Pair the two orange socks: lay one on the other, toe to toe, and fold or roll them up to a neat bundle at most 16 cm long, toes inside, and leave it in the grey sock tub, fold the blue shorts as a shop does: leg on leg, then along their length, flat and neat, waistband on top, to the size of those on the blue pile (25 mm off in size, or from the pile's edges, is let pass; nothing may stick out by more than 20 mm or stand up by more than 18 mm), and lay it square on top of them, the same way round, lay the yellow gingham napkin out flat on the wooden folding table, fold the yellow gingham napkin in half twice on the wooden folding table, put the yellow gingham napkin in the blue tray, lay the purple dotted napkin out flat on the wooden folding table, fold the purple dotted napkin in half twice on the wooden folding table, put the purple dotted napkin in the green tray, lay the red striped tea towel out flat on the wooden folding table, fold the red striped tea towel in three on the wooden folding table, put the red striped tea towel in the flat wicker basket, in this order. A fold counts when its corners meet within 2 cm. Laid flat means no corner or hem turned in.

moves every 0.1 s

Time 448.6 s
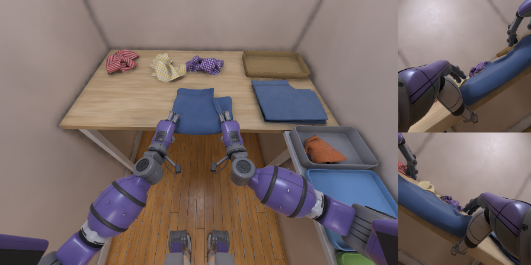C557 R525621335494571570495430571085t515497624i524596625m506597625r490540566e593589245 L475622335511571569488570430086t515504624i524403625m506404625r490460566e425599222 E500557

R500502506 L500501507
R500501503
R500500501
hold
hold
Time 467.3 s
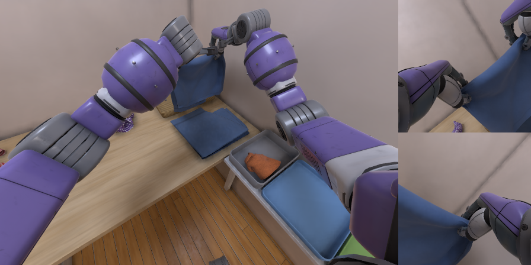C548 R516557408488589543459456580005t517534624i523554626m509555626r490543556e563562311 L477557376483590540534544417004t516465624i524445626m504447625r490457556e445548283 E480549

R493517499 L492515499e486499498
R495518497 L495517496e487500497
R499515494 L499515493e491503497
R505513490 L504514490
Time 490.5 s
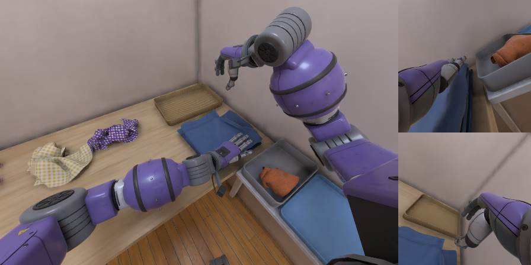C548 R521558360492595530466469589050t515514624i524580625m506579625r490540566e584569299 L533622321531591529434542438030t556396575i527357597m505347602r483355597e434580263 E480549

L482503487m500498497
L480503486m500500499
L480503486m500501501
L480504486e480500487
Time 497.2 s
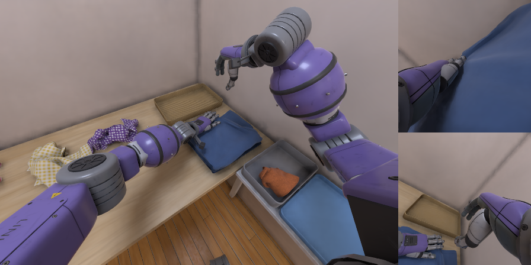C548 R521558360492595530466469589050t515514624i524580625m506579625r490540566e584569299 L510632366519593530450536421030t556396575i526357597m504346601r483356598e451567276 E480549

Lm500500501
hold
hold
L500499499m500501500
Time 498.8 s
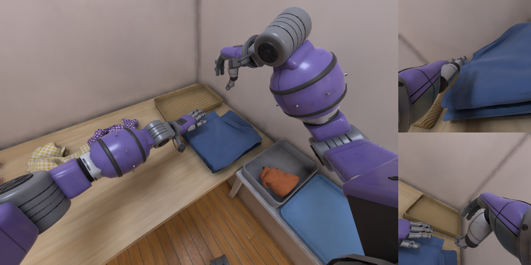C548 R521558360492595530465469589050t515514624i524580625m506579625r490540566e584569299 L492620354519593531450536422030t556396575i526357597m504347602r483356598e424569266 E480549

L470501479e469497482
L470501480
L475503484
L481505489
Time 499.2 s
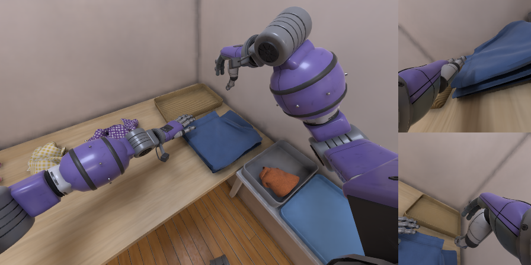C548 R521558360492595530465469589050t515514624i524580625m506579625r490540566e584569299 L480621346519593531450536422030t556396575i526357597m504347602r483356598e412568258 E480549

L490508494
L496510498
L499511500
L499511500
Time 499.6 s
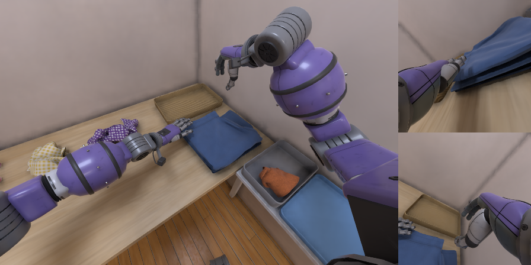C548 R521558360492595530466469589050t515514624i524580625m506579625r490540566e584569299 L478625345519593530449536422030t556396575i526357597m504347602r483356598e411569257 E480549

L499512500
L499511500
L499511500
L499511500
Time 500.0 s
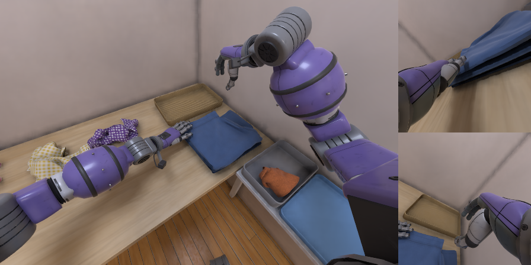C548 R521558360493595530466469589050t515514624i524580625m506579625r490540566e584569299 L478630345519593530449536422030t556396575i526357597m504347602r483356598e412570256 E480549

L499509500
L499507500
L500504500
hold
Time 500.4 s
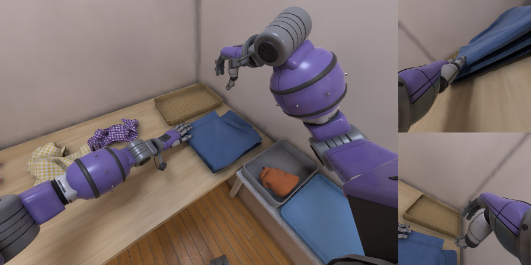C548 R521558360492595530466469589050t515514624i524580625m506579625r490540566e584569299 L478632345519593530450536422030t556396575i526357597m504347602r483356598e413572256 E480549

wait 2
L500495500
L500490500
L500484501
L500480500
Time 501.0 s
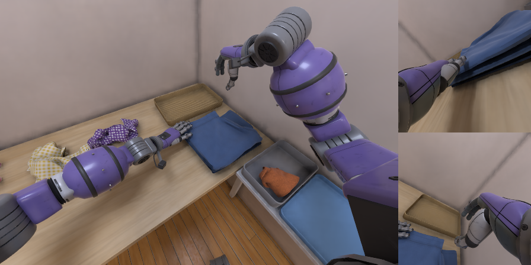C548 R521558360492595530466469589050t515514624i524580625m506579625r490540566e584569299 L478628345519593530450536422030t556396575i526357597m504347602r483356598e412570256 E480549

L503480500
L508482501
L516487501
L524491501499501500500
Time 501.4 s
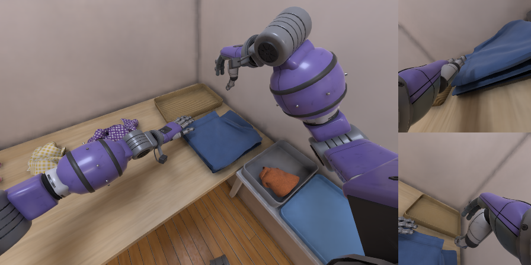C548 R521558360492595530466469589050t515514624i524580625m506579625r490540566e584569299 L481621346519593530450536421030t556396575i526357597m504347602r483356598e412569257 E480549

L531495502e516503512
L533497503500501500500e520504513
L534499502500502500500
L536499502500502500500
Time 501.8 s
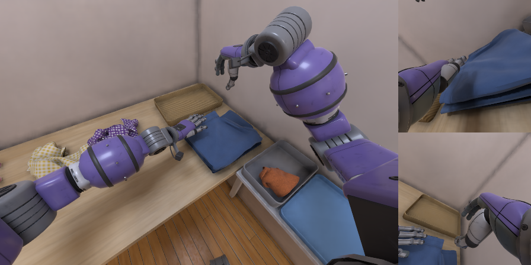C548 R521558360493595530466469589050t515514624i524580625m506579625r490540566e584569299 L495619347520594529448535422030t556396575i526357597m504347602r483356598e420570263 E480549

L535499502
L535498502500501500500
L535498502500502500500
L535499501
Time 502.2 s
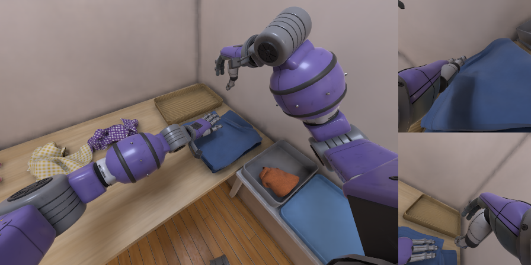C548 R521558360493595530466469589050t515514624i524580625m506579625r490540566e584569299 L510619348520594528446535423030t556396575i526357597m504347602r483356598e431573267 E480549

L535500501500501500500
L532500502500501500500
L526502502500502501500
L518505501
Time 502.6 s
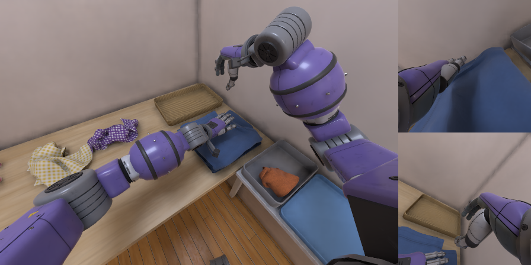C548 R521558360493595530466469589050t515514624i524580625m506579625r490540566e584569299 L524619348520594527444534424030t556396575i526357597m504347602r483356598e442574270 E480549

L511507500
L505509500
L502511500
L502512500e504502499
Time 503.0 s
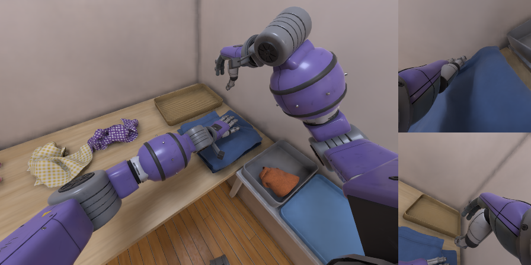C548 R521558360493595530466469589050t515514624i524580625m506579625r490540566e584569299 L527623348520594527444534425030t556396575i526357597m504347602r483356598e446575270 E480549

L501511501
L501510501
L502511500
L503511500
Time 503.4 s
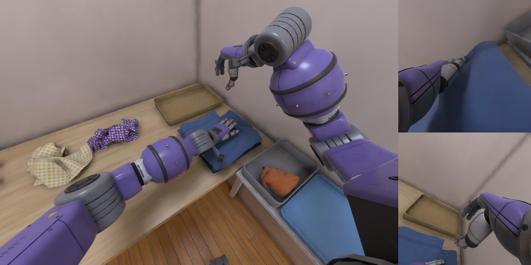C548 R521558360493595530466469589050t515514624i524580625m506579625r490540566e584569299 L528628349520594527444534424030t556396575i526357597m504347602r483356598e448576270 E480549

L502511500
L501510501
L502508501
L501507500
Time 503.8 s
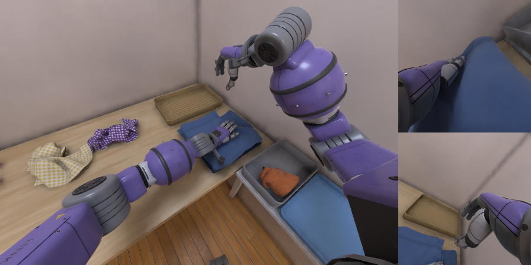C548 R521558360493595530466469589050t515514624i524580625m506579625r490540566e584569299 L529632349520594528444534425030t556396575i526356597m504347602r483355597e451577269 E480549

Lr499500500
L500503500i501501501
Lm501501501
Lr500501501
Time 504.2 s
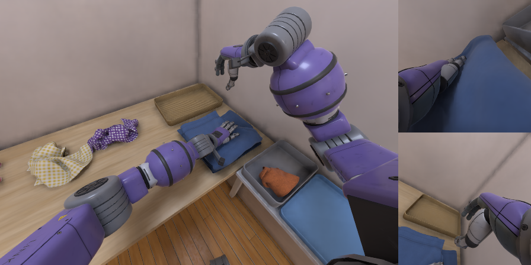C548 R521558360493595530466469589050t515514624i524580625m506579625r490540566e584569299 L529632349521594528444535425031t556396575i526356596m504346601r482354596e451578269 E480549

L500501500r500501502
L500497500m501502502
L500492500
L500486500i501501502
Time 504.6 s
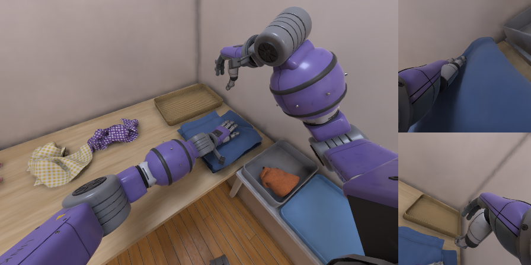C548 R521558360492595530466469589050t515514624i524580625m506579625r490540566e584569299 L529630349520594528444534425029t556396575i527357597m505347602r482355598e451578269 E480549

L501480499i500500501r500500499
L502479499m500499500
L503480498500501500500i499500499r500500499
L508485494500502500500m499500500
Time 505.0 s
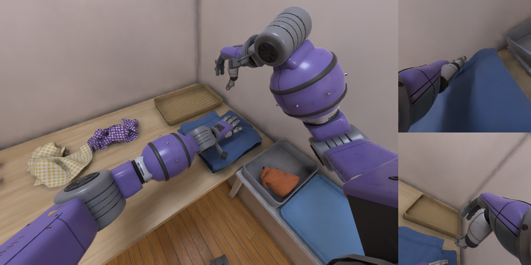C548 R521558360492595530466469589050t515514624i524580625m506579625r490540566e584569299 L530622348520594528443534425030t556396575i526358599m505346602r482355597e448575270 E480549

L515490489500503500500i500500499m499499498e501496503
L522495484500505500500i500501500m500499499
L525498483500506500500i500501500m500500499
L522502485500505500500i501497496m500501501
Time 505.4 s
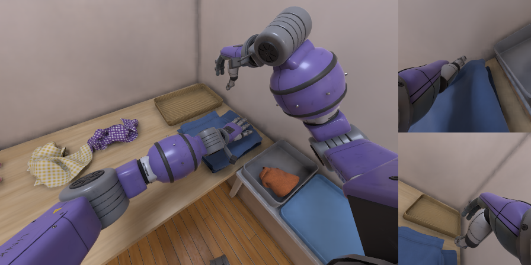C548 R521558360493595530466469589050t515514624i524580625m506579625r490540566e584569299 L539620342522594526438534429027t556396575i526362603m504346602r482356597e450574271 E480549

L517505488500504500500i501495494
L508508494
L503510498
L501511499
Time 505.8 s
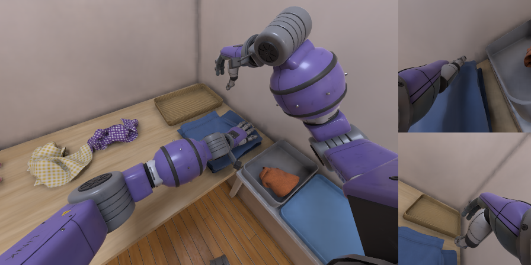C548 R521558360493595530466469589050t515514624i524580625m506579625r490540566e584569299 L542623339523594525436534431029t556396575i527359600m504346602r482356597e453576270 E480549

L501511500i500501500
L501511501i500497496
L501511500
L501511500
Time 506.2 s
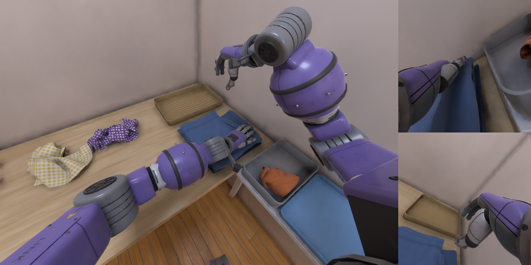C548 R521558360492595530466469589050t515514624i524580625m506579625r490540566e584569299 L543628339523594525436534431029t556396575i526359600m504346602r482356597e455578269 E480549

L502511500
L501512500i500500499
L501511500i500500498
L500510500i501499498
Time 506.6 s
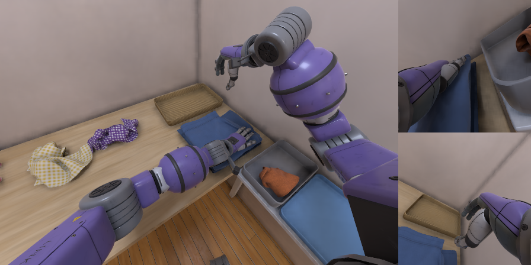C548 R521558360493595530466469589050t515514624i524580625m506579625r490540566e584569299 L544632340524594526437535431030t556396575i526358598m504346602r482355597e457579268 E480549

L500509501i501499497
L500507501i502499496
Li502499496
Li502500496
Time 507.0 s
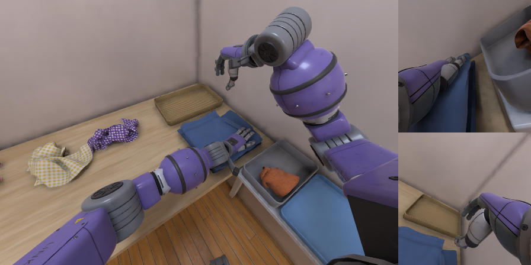C548 R521558360493595530466469589050t515514624i524580625m506579625r490540566e584569299 L544633340524593527437536431031t556396575i527354592m504346601r482354596e458580267 E480549

Li501500499m500501501r500501502
Li501502502
Li501501502m500502502
Li501502502r500502503
Lt500500499i501502503
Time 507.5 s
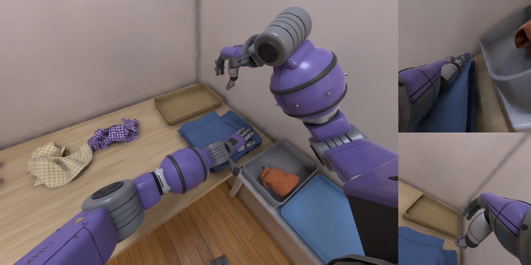C548 R521558360493595530466469589050t515514624i524580625m506579625r490540566e584569299 L544633340524593526437536431031t556396574i527354591m504346601r482354596e458580267 E480549

Li500502504m500502503r500503503
Li500503505r500501501
Lt500500501i500503505r500502502
Li500504506r500503503
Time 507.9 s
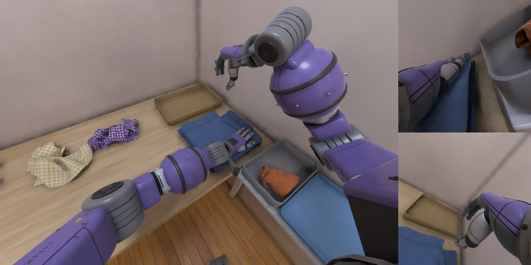C548 R521558360493595530466469589050t515514624i524580625m506579625r490540566e584569299 L544633340524593527437536431031t556396574i527355594m504346602r482354596e458580267 E480549

Lm500502502
Li500504506
L499502499t500501500
L498498499i500505505m501502502
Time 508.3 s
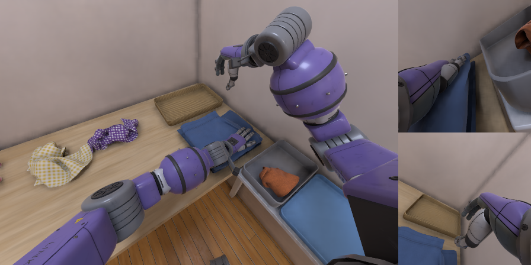C548 R521558360493595530466469589050t515514624i524580625m506579625r490540566e584569299 L544633340524593527437536431030t556396574i527355596m504347602r482355597e458580267 E480549

L498492499t500500501i501503503
L498485499i501503503
L499479500t500499500i501503503m500499499
L499478499i500501501r500499499e491489508
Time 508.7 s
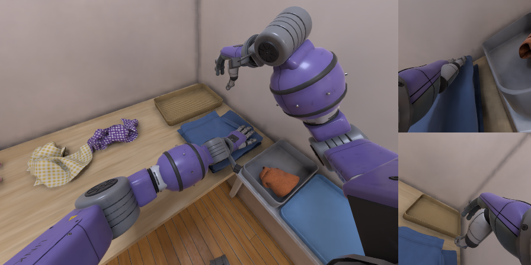C548 R521558360492595530466469589050t515514624i524580625m506579625r490540566e584569299 L543627339523594526437535431028t556396575i527359600m505348604r482357599e455578269 E480549

L497478498i499498498r500498498
L492482495499499500500t501500500i499497497
L487486492499497500500t499500500m500499499
L480492487500495500500t501500500
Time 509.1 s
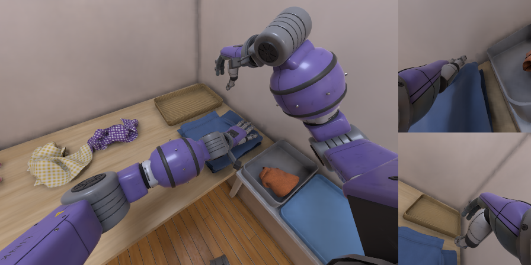C548 R521558360492595530466469589050t515514624i524580625m506579625r490540566e584569299 L540619337523594526438534429030t557397574i527357597m505347602r482355597e449576270 E480549

L475496483500494500500
L471498482500494500500
L470499481500494500500t498499500
L470500481500493500500e474510481
